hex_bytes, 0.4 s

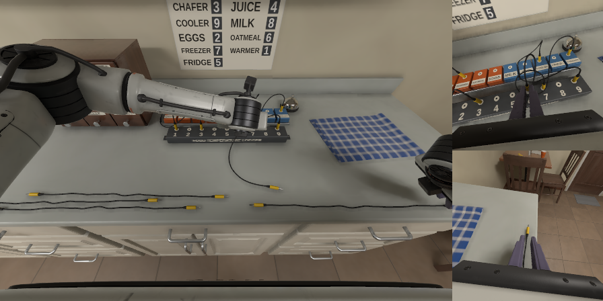R 578 401 170, 70 71 0, -1 0 -100, 17. L 51 383 444, 6 71 71, 100 0 -8, 8. Base. Head 0 50. Camera 450, 0 77 64, 100 0 0

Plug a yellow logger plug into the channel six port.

800800800800800800DE87FA7FE805800800800FFF800800800800800
